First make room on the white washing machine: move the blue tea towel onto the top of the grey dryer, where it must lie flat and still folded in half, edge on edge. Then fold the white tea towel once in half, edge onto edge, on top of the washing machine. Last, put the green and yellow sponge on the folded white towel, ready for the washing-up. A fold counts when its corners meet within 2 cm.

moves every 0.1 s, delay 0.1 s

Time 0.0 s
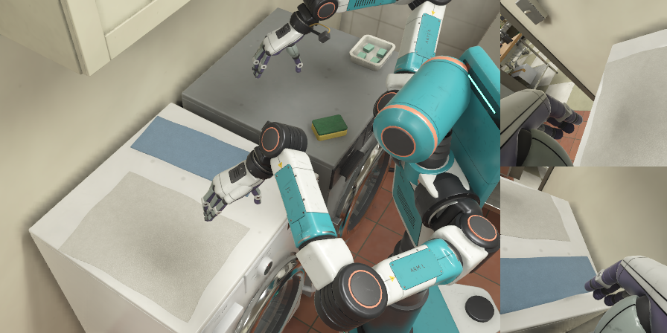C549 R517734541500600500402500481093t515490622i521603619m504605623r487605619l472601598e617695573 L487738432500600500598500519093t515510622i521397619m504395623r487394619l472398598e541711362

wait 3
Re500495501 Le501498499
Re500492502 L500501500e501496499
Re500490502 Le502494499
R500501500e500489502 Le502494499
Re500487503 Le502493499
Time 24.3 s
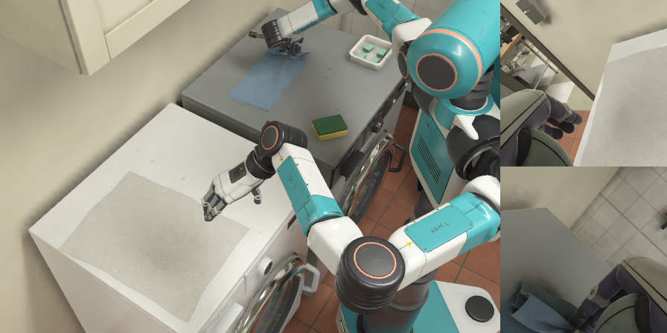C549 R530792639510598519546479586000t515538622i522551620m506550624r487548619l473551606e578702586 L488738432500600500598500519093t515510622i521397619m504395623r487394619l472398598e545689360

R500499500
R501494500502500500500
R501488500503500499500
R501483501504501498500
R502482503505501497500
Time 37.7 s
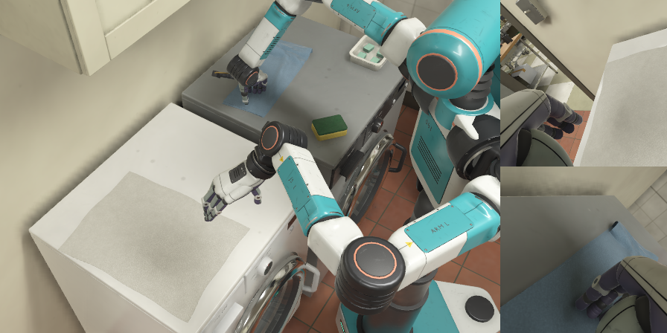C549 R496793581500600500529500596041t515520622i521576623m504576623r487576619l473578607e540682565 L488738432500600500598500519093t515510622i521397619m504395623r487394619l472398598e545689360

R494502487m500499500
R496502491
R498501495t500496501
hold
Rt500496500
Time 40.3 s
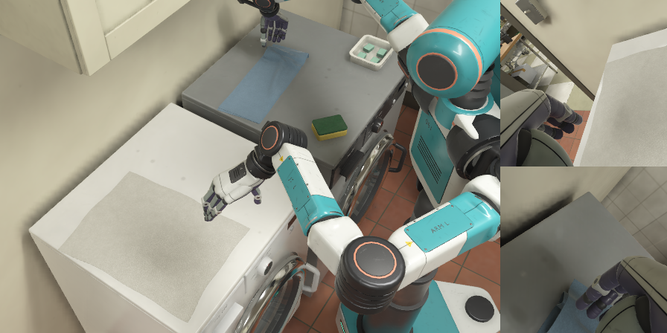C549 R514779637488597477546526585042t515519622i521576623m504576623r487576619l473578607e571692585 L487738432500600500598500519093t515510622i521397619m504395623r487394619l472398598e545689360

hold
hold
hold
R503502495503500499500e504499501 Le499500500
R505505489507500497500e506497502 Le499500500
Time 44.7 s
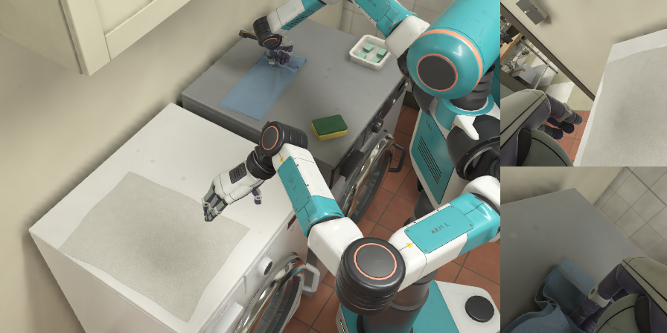C549 R519793626499600500547500588004t514536622i521555621m504554623r487550620l472552607e566692583 L488738432500600500598500519093t515510622i521397619m504395623r487394619l472398598e545689360

Rt501501499m500495500
R502503501i500496499m500495500
Ri500495499m500499500
Rt501510497i500498499m500499499
Rt502522492i499492497m501496497
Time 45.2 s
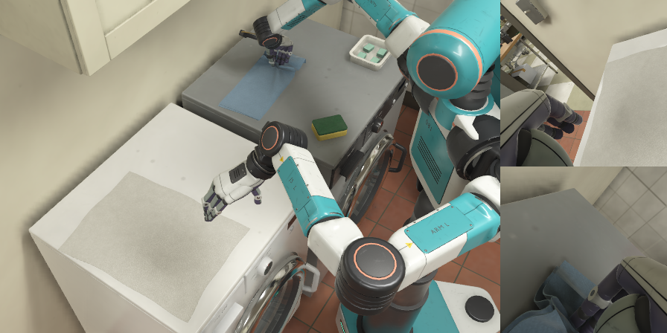C549 R519793627499600500547500588001t515534622i521551620m504549623r487548620l472550606e566692583 L488738432500600500598500519093t515510622i521397619m504395623r487394619l472398598e545689360

Rt504533484i498487494m501492495
Rt505535482i498484493m501491495
Rt505535481m501490495
R502503500t505535481m501489495
Ri497484493
hold
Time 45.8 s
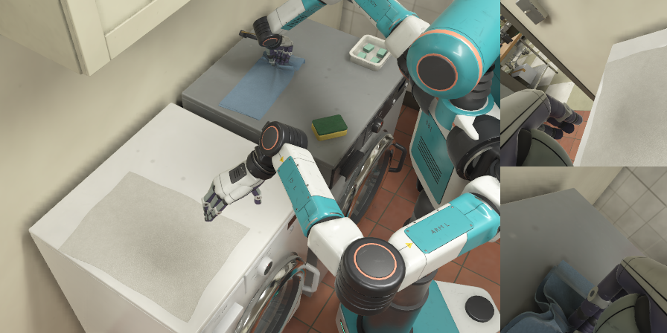C549 R519793626499600501547500588000t516537622i522551620m507551623r487548620l472550606e566692583 L488738432500600500598500519093t515510622i521397619m504395623r487394619l472398598e545689360

Rt505536481m499488494
R502504500
Ri498483492m500488494
hold
R502504501
hold
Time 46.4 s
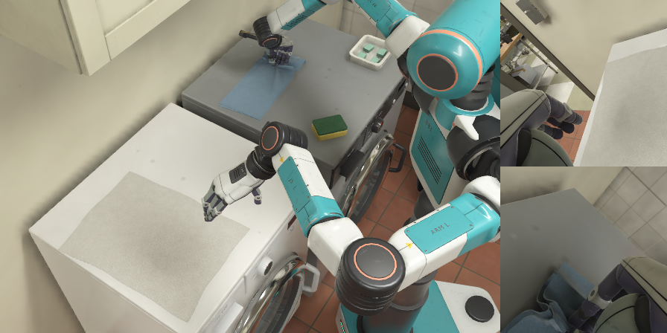C549 R519793626499600501547500588000t515538622i521552620m504550623r487548620l472550606e566692583 L488738432500600500598500519093t515510622i521397619m504395623r487394619l472398598e545689360

hold
R501494501
R502488501
R502483500500500499500m501488494e512496504 Le499500500
R502480499e502484500 Le499500500
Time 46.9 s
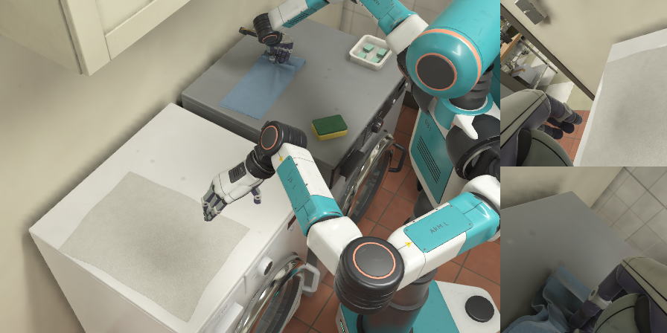C549 R520789627500600500547500588000t515538623i520552620m504550623r487548620l472550606e571692584 L488737432500600500598500519093t515510622i521397619m504395623r487394619l472398598e545689360

R501477500e500477498
R502474501502500498500
R503470503505500497500
R502471503508500496500
R501475502509500495500
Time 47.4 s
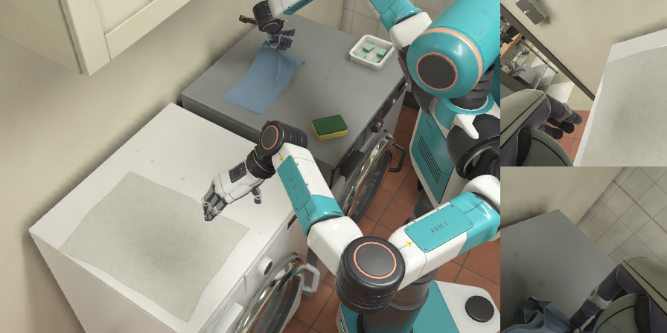C549 R521776628503600506547494588000t515539623i520552620m502548623r487548620l472550606e569680583 L488738432500600500598500519093t515510622i521397619m504395623r487394619l472398598e545689360

R501482502507500495500
R501488502505500497500
R501493501
hold
hold
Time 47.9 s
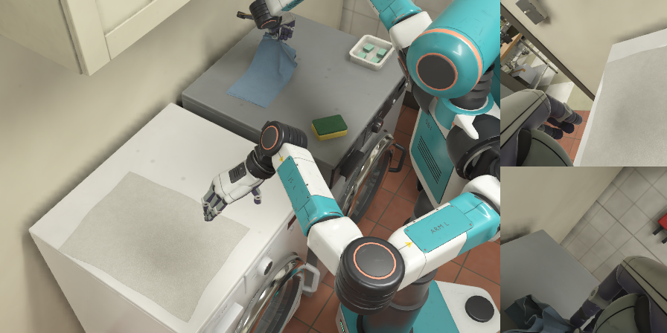C549 R521769629508598515546483587000t515539623i520552620m502548623r487548620l472550606e567675581 L488738432500600500598500519093t515510622i521397619m504395623r487394619l472398598e545689360

hold
hold
hold
hold
hold
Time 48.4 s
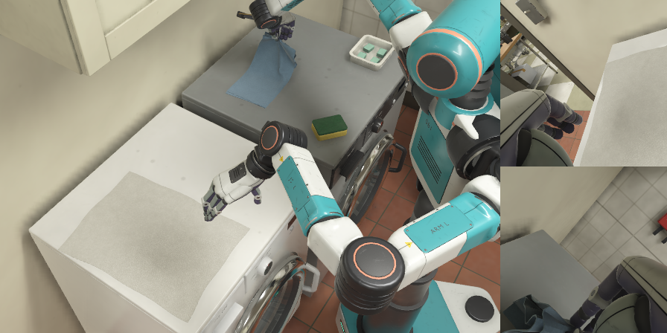C549 R521769629508598515546483587000t515539623i520552620m502548623r487548620l472550606e567675581 L488738432500600500598500519093t515510622i521397619m504395623r487394619l472398598e545689360

hold
hold
hold
hold
hold
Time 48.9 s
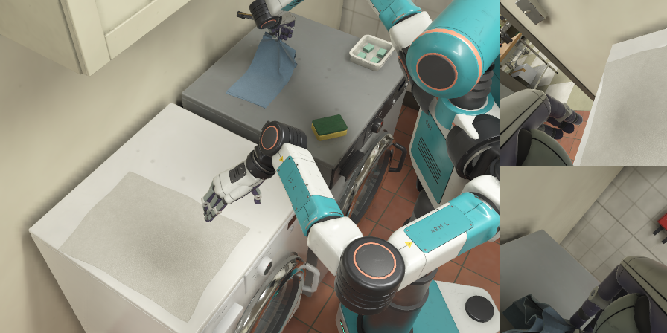C549 R521769629508598515546483587000t515539623i520552620m502548623r487548620l472550606e567675581 L488738432500600500598500519093t515510622i521397619m504395623r487394619l472398598e545689360

hold
hold
hold
hold
hold
